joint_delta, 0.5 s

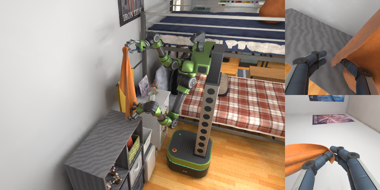R joints -63 96 54 -2 -85 1, 453 502 1551, 46 85 26, -12 -22 97, 0, tips 0 -5 145, 12 2 147, -12 3 147. L joints 66 23 124 75 -110 85, 441 590 1018, 74 30 -61, 43 -90 8, 28, tips 0 22 146, 12 -23 147, -12 -22 147. Torso joints 468. Camera -140 1653 1985, 33 -77 -54, -93 -38 -3

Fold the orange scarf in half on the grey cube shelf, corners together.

Rt500531478i500474484m500472483 L493497507496502505481t500489500i500509500m500509500
